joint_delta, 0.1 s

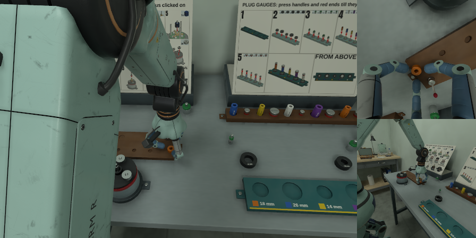R joints 8 27 110 2 36 -38, 445 -67 902, -1 0 -100, 88 47 -1, 36, tips 0 -26 133, 22 13 132, -22 13 133. Torso joints 280. Base. Camera 27 -127 1467, 69 6 -72, 6 -100 -2

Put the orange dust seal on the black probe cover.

R499509504499483501501t500500500i500500501m500500500 B500500500
